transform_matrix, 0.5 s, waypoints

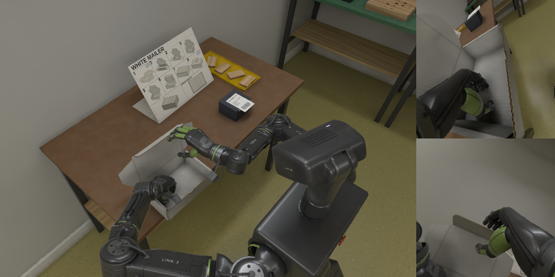R 503 7 1131, 76 28 -59, 62 -3 79, 50, tips 15 14 124, 21 80 125, 4 79 125, -13 80 121, -27 81 109. L 509 72 877, 1 -1 -100, -38 93 -2, 34, tips 16 -26 123, 21 -74 125, 4 -75 125, -13 -77 121, -27 -79 109. Base. Camera -44 455 1984, 44 -49 -76, -75 -66 0
right matrix: -0.204 0.617 0.760 0.503 0.960 -0.027 0.280 0.007 0.193 0.787 -0.586 1.131; gripper: 0.050; thumb: 0.015 0.014 0.124; index: 0.021 0.080 0.125; middle: 0.004 0.079 0.125; ring: -0.013 0.080 0.121; little: -0.027 0.081 0.109
left matrix: -0.926 -0.379 0.009 0.509 -0.379 0.925 -0.014 0.072 -0.003 -0.016 -1.000 0.877; gripper: 0.034; thumb: 0.016 -0.026 0.123; index: 0.021 -0.074 0.125; middle: 0.004 -0.075 0.125; ring: -0.013 -0.077 0.121; little: -0.027 -0.079 0.109
base: 0.000 0.000 0.000

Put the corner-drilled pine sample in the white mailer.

right matrix: -0.160 0.726 0.668 0.494 0.972 -0.003 0.237 -0.028 0.174 0.687 -0.705 1.111; gripper: 0.051; index: 0.021 0.079 0.125
left matrix: -0.926 -0.377 0.001 0.565 -0.377 0.926 0.002 0.055 -0.002 0.002 -1.000 0.867; gripper: 0.042; thumb: 0.015 -0.018 0.124; index: 0.021 -0.076 0.125; middle: 0.004 -0.076 0.126; ring: -0.013 -0.076 0.121
